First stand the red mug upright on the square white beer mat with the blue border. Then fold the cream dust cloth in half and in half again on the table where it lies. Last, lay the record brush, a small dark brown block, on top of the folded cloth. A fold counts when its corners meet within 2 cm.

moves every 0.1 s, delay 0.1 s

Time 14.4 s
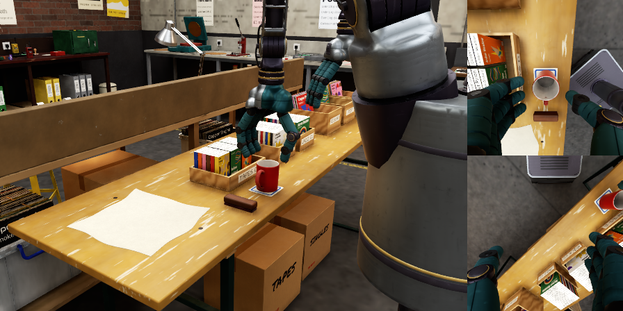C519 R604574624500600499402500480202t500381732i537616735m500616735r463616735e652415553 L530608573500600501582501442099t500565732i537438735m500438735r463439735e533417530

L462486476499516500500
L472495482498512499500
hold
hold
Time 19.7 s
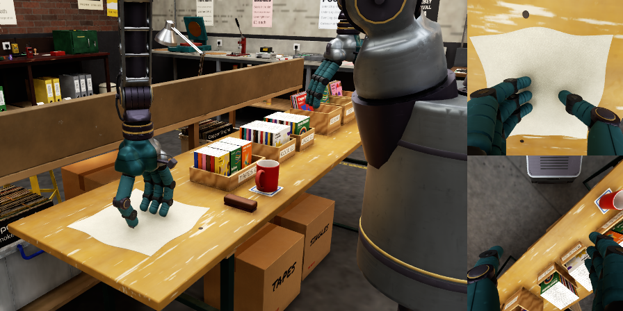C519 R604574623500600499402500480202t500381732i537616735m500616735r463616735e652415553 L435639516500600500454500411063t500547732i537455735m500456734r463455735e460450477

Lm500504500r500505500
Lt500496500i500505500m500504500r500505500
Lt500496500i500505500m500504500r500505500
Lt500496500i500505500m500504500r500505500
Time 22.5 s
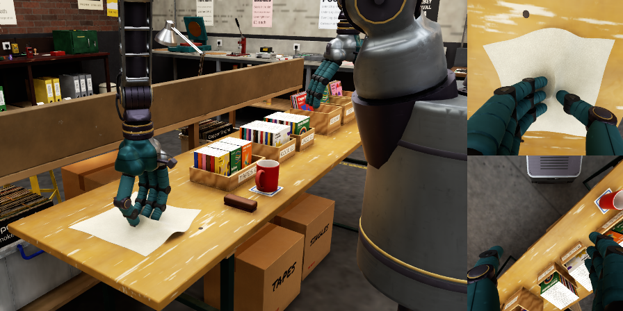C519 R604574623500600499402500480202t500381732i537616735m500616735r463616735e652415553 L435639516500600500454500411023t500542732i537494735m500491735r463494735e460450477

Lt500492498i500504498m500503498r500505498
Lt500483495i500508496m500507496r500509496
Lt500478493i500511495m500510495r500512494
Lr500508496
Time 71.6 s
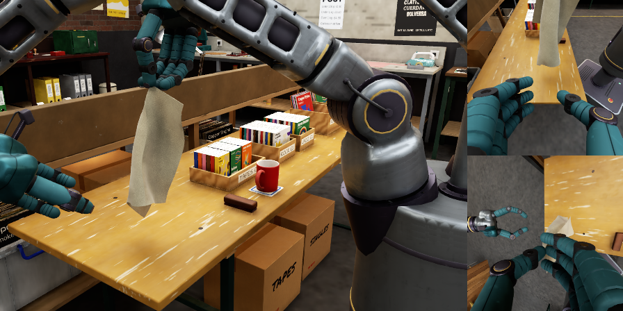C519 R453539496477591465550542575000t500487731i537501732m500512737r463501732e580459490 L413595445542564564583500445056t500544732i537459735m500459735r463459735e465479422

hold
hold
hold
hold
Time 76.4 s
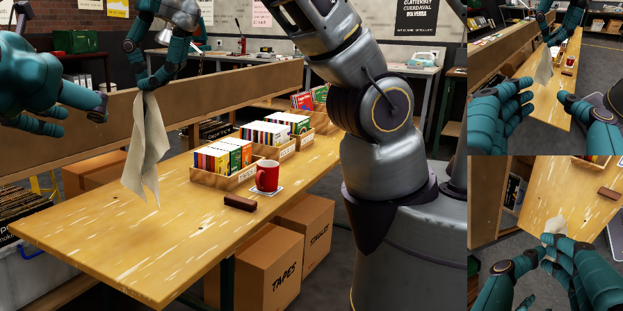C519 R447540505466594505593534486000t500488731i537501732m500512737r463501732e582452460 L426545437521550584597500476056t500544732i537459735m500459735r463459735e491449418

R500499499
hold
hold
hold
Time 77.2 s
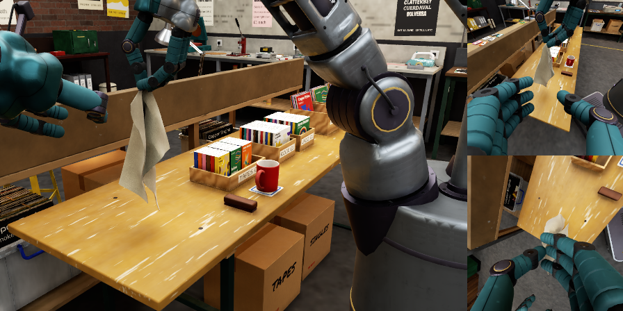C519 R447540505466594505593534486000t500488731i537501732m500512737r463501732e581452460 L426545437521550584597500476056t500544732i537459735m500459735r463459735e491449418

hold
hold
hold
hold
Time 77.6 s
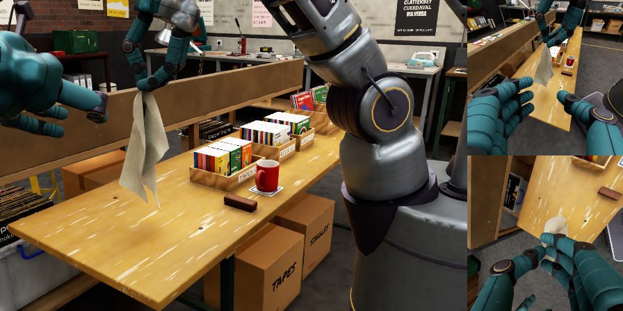C519 R447540505466594505593534486000t500488731i537501732m500512737r463501732e581452460 L426545437521550584597500476056t500544732i537459735m500459735r463459735e491449418

hold
hold
hold
hold
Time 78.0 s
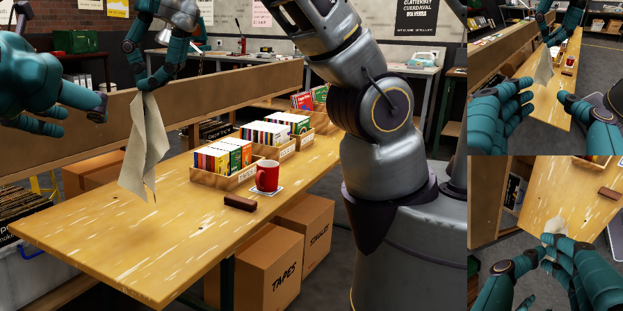C519 R447540505466594505593534486000t500488731i537501732m500512737r463501732e581452460 L426545437521550584597500476056t500544732i537459735m500459735r463459735e491449418

hold
hold
hold
hold
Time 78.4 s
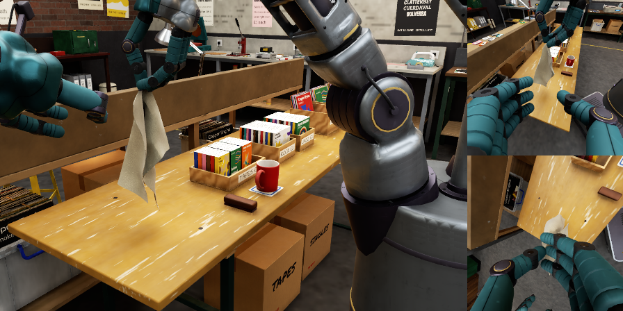C519 R447540505466594505593534486000t500488731i537501732m500512737r463501732e581452460 L426545437521550584597500476056t500544732i537459735m500459735r463459735e491449418

hold
hold
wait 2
L502498501t500499500i500501500m500501500r500501500
L507498508502498500500t500495500i500505500m500505500r500505500
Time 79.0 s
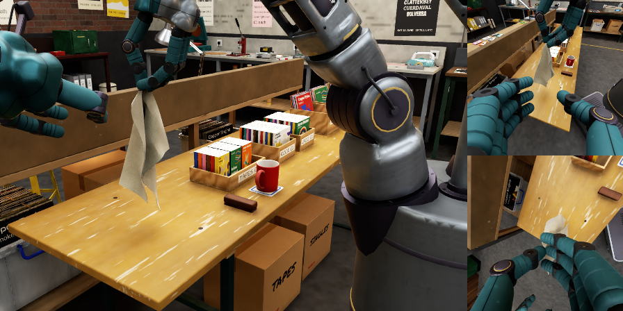C519 R447540505466594505593534486000t500488731i537501732m500512737r463501732e581452460 L426545437521550584597500476056t500544732i537459735m500459735r463459735e491449418

L513499516504495500500
L519500525507492500500t500499500i500501500m500501500r500501500
L523499530508491500500t500495498i500503499m500503499r500503499
L524499532508491499500t500498500i500502500m500502500r500502500
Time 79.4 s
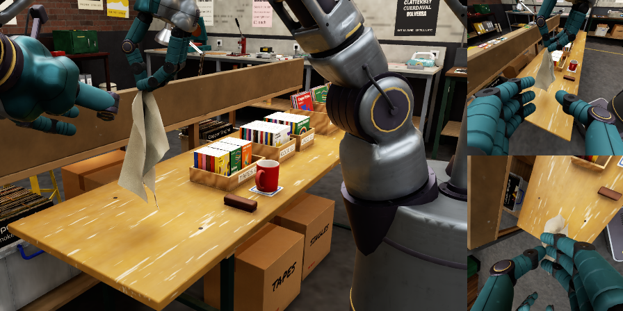C519 R447540505467594505593534486000t500488731i537501732m500512737r463501732e581452460 L430546444515545588599501483048t500540732i537463735m500463735r463463735e495446420

L524499533508491499500t500496499i500503499
L523501534507492499500t500492498i500504499m500504499r500504499
L521502535506493499500t500500501i500500501m500501500r500500501
L515504536504496499500i500499501r500499500
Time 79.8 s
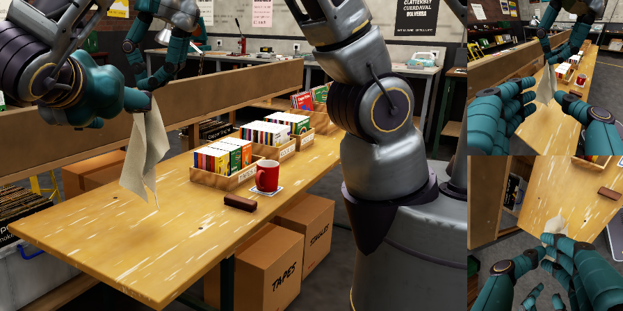C519 R447540505467594505593534486000t500488731i537501732m500512737r463501732e581453461 L439546459502534594600501497041t500535731i537466734m500466734r463466734e504439423

L509506536m500498501
L504507531
L502506524
L501504517t500501500
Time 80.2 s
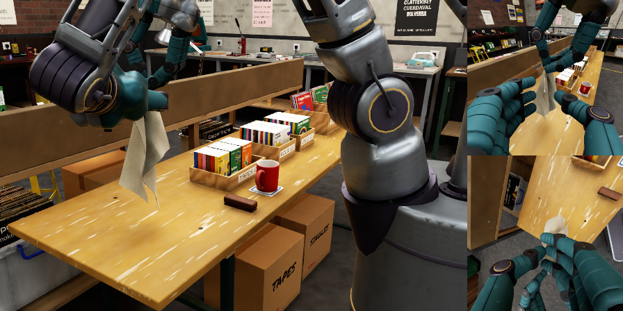C519 R447540505467594505593534486000t500488731i537501732m500512737r463501732e581453460 L442549474499530595600500501043t500537732i537466735m500465735r463465734e507437426

L501502513
L501502511
L501502510
L502500506
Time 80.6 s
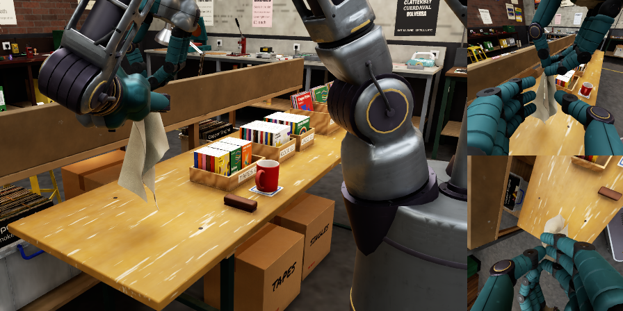C519 R447540505466594505593534486000t500488731i537501732m500512737r463501732e581452460 L442551480500531595600500500044t500537732i537466735m500465735r463465734e506437427

hold
hold
hold
hold
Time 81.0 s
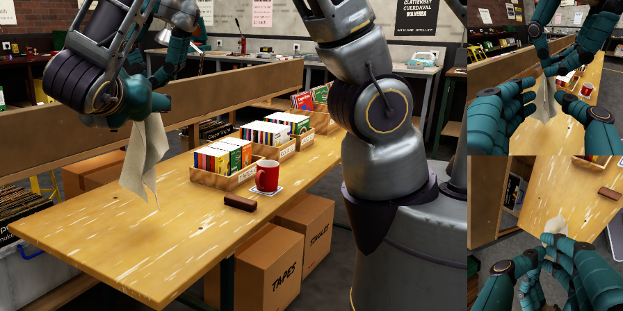C519 R447540505466594505593534486000t500488731i537501732m500512737r463501732e581452460 L442552482500531595600500500044t500537732i537466735m500465735r463465734e507437427

Lt500497500i500503500m500503500r500502500
Lt500495500i500505500m500505500r500504500
Lt500495500i500505500m500505500r500504500
L501498499t500495500i500505500m500505500r500504500
Lt500495500i500505500m500505500r500504500
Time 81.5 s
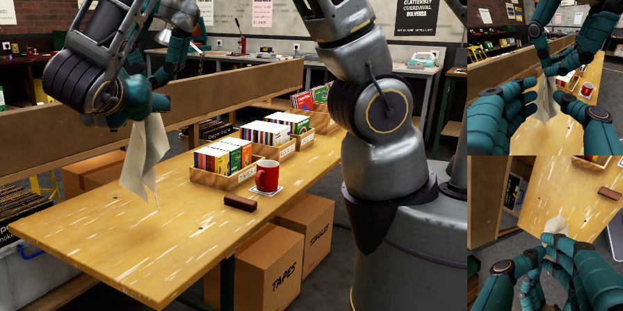C519 R447540505466594505593534486000t500488731i537501732m500512737r463501732e581452460 L442552482500531595600500501036t500534732i537470735m500469735r463468734e507437427

Lt500495500i500505500m500505500r500504500
Lt500495500i500505500m500505500r500504500
Lt500495500i500505500m500505500r500504500
Lt500495500i500505500m500505500r500504500
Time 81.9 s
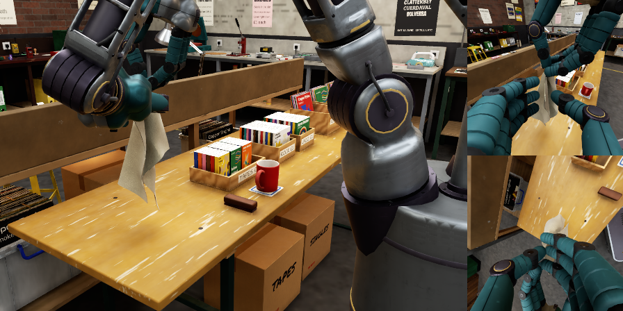C519 R447540505466594505593534486000t500488731i537501732m500512737r463501732e581452460 L442552482499531595600500501025t500528732i537476735m500475735r463473734e507437427

Lt500495500i500505500m500505500r500504500
Lt500495500i500505500m500505500r500504500
Lt500495500i500505500m500505500r500504500
Lt500495500i500506500m500506500r500504500
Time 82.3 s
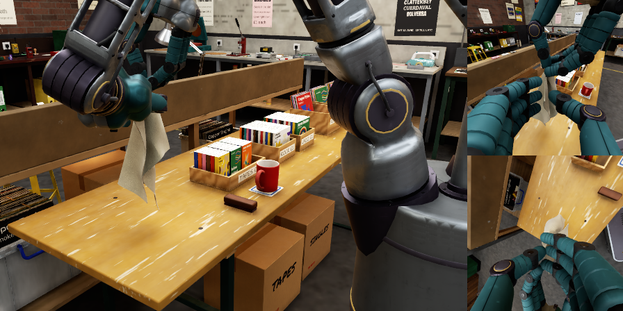C519 R447540505466594505593534486000t500488731i537501732m500512737r463501732e581452460 L442552482499531595600500501013t500522732i537482735m500481735r463478734e507437427

Lt500495500i500506500m500506500r500504500
Lt500495500i500506500m500506500r500504500
Lt500495500m500505500r500504500
Lt500495500i500506500m500506500r500504501
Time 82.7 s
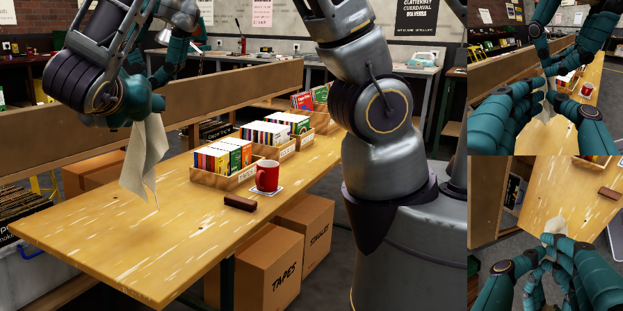C519 R447540505466594505593534486000t500488731i537501732m500512737r463501732e581452460 L442552482499531595600500501001t500517732i537488735m500487735r463482734e507437427

Lt500494499i500505500m500507499r500504500
Lt500498499m500503499r500505500
Lr500506500
Lm500503498r500505500
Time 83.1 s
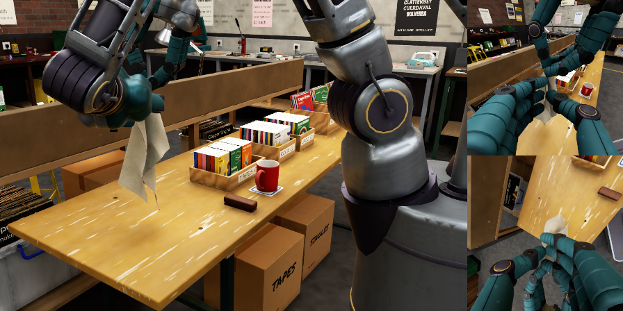C519 R447540505466594505593534486000t500488731i537501732m500512737r463501732e581452460 L442552482499531595600500501000t500517733i537494735m500488737r463487735e507437427

Lr500506500
Lt500494498i500502499m500506498r500501499
Lt500489496i500505498m500508497r500502498
Lt500485493i500507497m500511496r500504497
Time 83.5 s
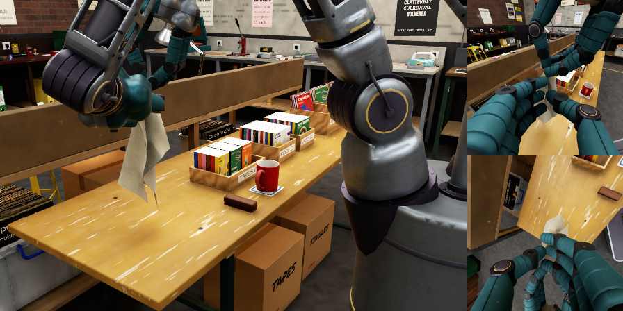C519 R447540505466594505593534486000t500488731i537501732m500512737r463501732e581452460 L442552482499531595600500501000t500516733i537495735m500488736r463493735e507437427

Lt500484493
hold
hold
Lm500513495
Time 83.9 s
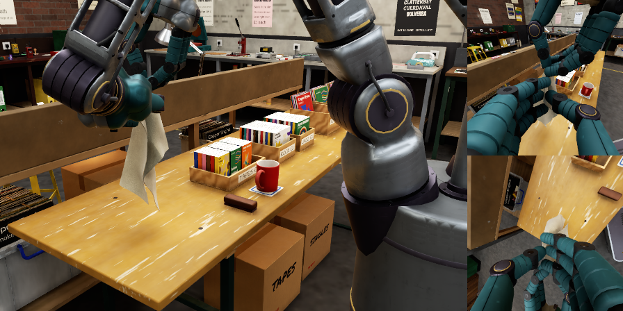C519 R447540505466594505593534486000t500488731i537501732m500512737r463501732e581452460 L442552482499531595600500501000t500514732i537501732m500486736r463496732e507437427

Lt500487494
hold
hold
hold
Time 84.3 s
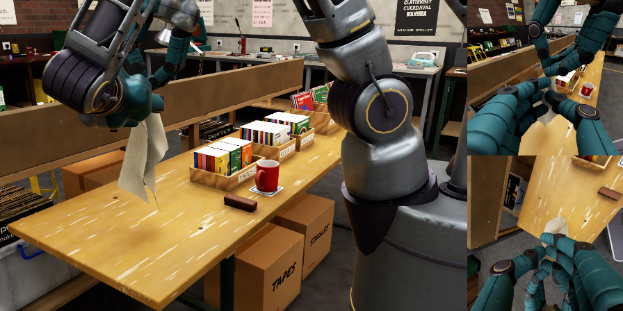C519 R447540505466594505593534486000t500488731i537501732m500512737r463501732e581452460 L442552482499531595600500501000t500513732i537501732m500486737r463497732e507437427

hold
hold
hold
Rm500486494
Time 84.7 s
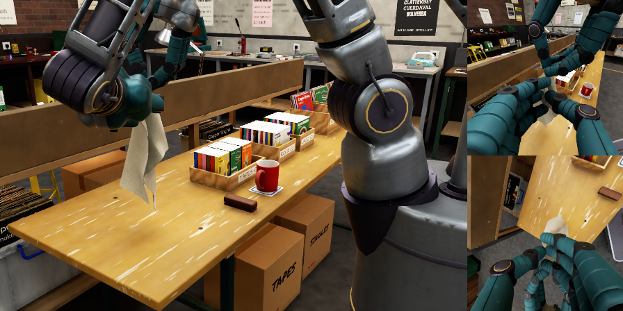C519 R447540505466594505593534486000t500488731i537501732m500512737r463501732e581452460 L442552482499531595600500501000t500513732i537501732m500486737r463497732e507437427

Rt500503497i500507501m500494495r500507501
Rt500487500i500519502m500510497r500519502
Rt500476501i500522501m500520498r500528502
Rt500475502i500527502m500523500r500520501
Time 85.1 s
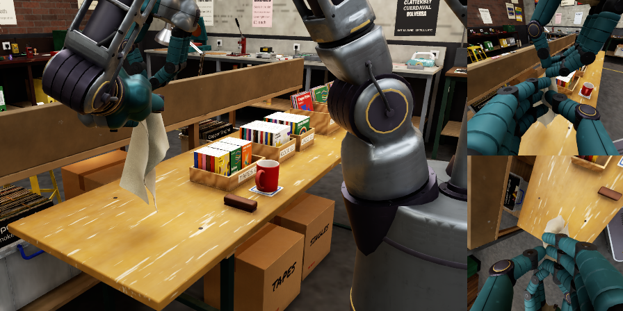C519 R447540505466594505593534486000t500486730i537508733m500513735r463508733e581452460 L442552482499531595600500501000t500513732i537501732m500486737r463497732e507437427

Rr500518501
hold
hold
hold
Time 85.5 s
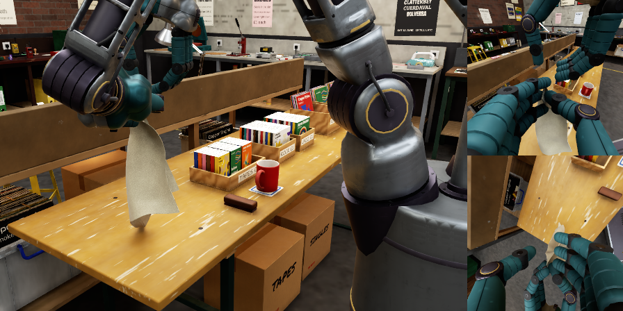C519 R447540505466594505593534486044t500462732i537534735m500535735r463533734e581452460 L442552482499531595600500501000t500511731i537501732m500485737r463497732e507437427

hold
R502498500
R507496508
R513494516
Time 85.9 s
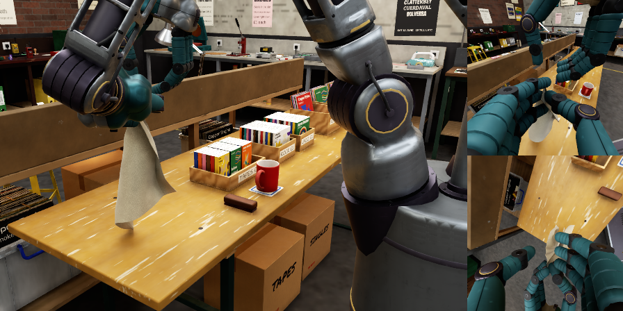C519 R447540505466594505593534486046t500461732i537535735m500535735r463535734e581452460 L442552482499531595600500501000t500511731i537501732m500485737r463497732e507437427

R517494520502495502500
R517495519504490505500
R515497516505487507500 L500494498496502502500
R514498513505485507500 L499490498492505503500
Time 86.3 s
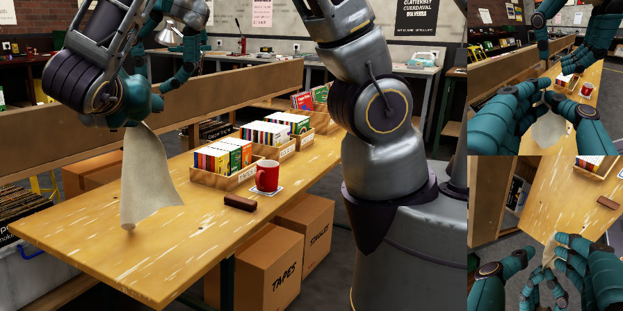C519 R452539513463593505593537494046t500461732i537535735m500536735r463535734e587447464 L442552482500531595600500500000t500511731i537501732m500485737r463497732e507437427

R515500512506484506500 L498486498489506503500
R515501512506484507500 L498487498488506504500
R515503511506484507500 L498487497489506504500
R515504511506484507500 L498487498489506504500
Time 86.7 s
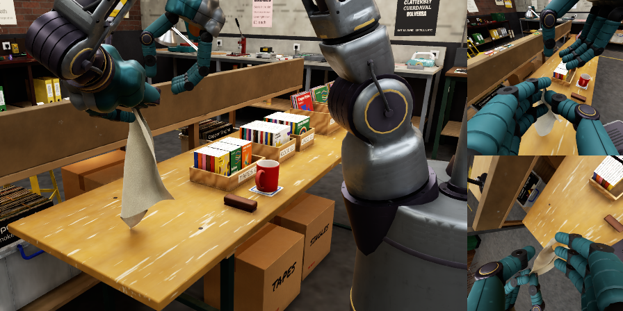C519 R457540518452588503587546519046t500461732i537535735m500536735r463535734e599439470 L441548481506544590600504492000t500511731i537502732m500485737r463497732e514433429

R514506510505485507500 L497487498489505504500
R514507510505485506500 L498487499489505504500
R515507510505484506500 L499488498490506504500
R514508509505484507500 L498488498490506504500
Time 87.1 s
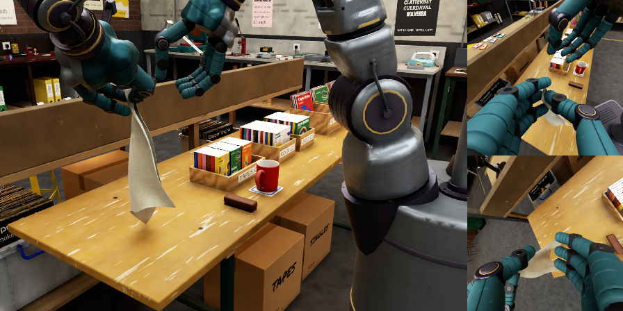C519 R462543523443582499574552542046t500461732i537535735m500536735r463535734e609435481 L440544481511559580598506482000t500511731i537502732m500485737r463497732e521429431

R514509508505484507500 L498488499490506504500
R514510507505484507500 L498487499489506504500
R514509508504484507500 L498487498489505504500
R514509508504483507500 L499487499490505503500
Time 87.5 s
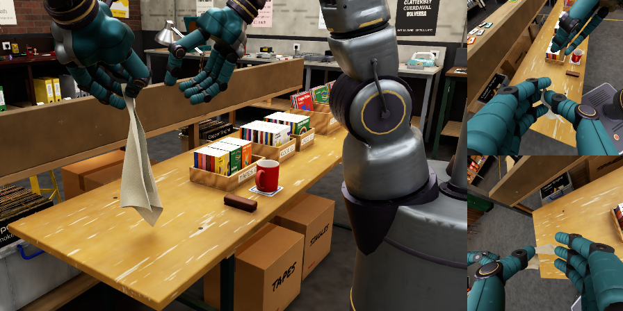C519 R467547526436577492557553563046t500461732i537535735m500536735r463535734e619435497 L439541480514571569596508472000t500511731i537502732m500484737r463497732e526427432

R513510508504483507500 L499488499490506503500
R512511508504483507500 L499489499489506504500
R513512507504484507500e513519542 L498489499489506504500
R513511507504484507500e512520541 L499488499490506504500
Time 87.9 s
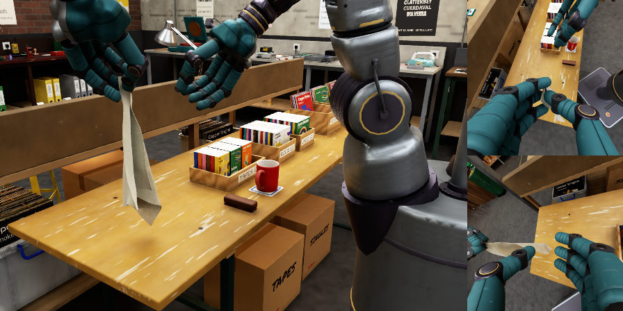C519 R472552529432571483534552579046t500461732i537535735m500536735r463535734e627439514 L438537479516582555593507463000t500511731i537502732m500484737r463497732e529426432

R512510507504483507500e511523541 L499488498490506503500
R511512507504483507500 L499488499490506503500
R510514507504483508500 L499489500489506504500
R509514506504483508500 L499488500489506504500
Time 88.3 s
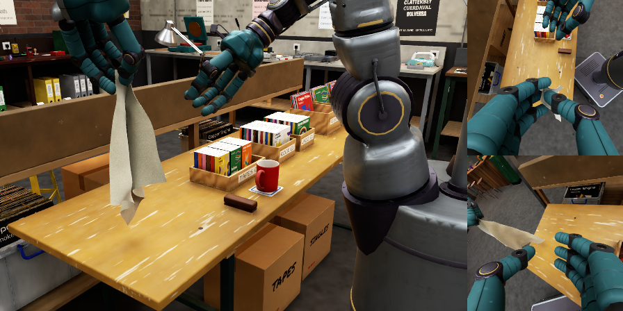C519 R476557532431567472509546588046t500461732i537535735m500536735r463535734e632447529 L437533478516590540589504454000t500511731i537502732m500484737r463497732e530426433

R509513506505484508500 L500488499489506504500
R508514505505484507500 L499489498490506503500
R506516503505484507500 L500492499494504502500
R503516503505484507500
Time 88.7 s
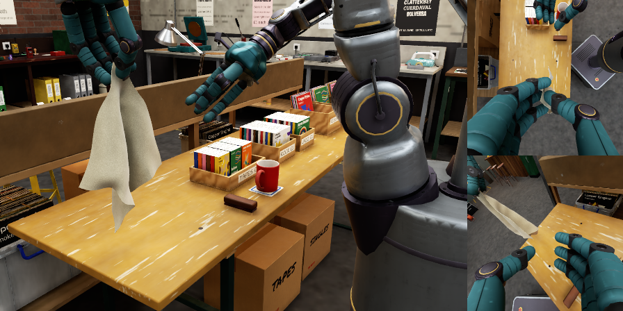C519 R480563534432562461482538591046t500461732i537535735m500536735r463535734e635458543 L436529477514596524584501446000t500511731i537502732m500484737r463497732e531425433

R502517502505484507500
R502516502505484507500
R501516501505484507500 L502498498
R500516500505485507500 Le496501504
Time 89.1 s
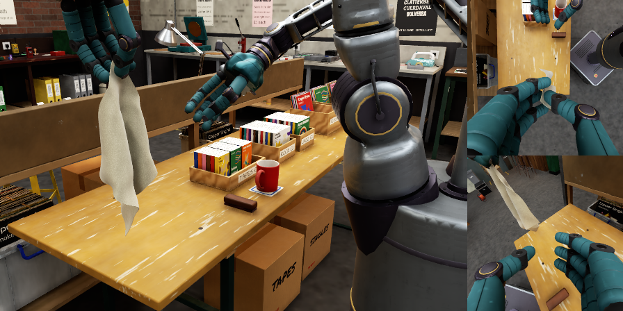C519 R480570535437559449457528586046t500461732i537535735m500536735r463535734e633470553 L436528478514597522583501445000t500511731i537502732m500484737r463497732e531425434

R498516499505485507500
R497515498506484507500
R496515498506484507500 L501498500
R496515498506485507500
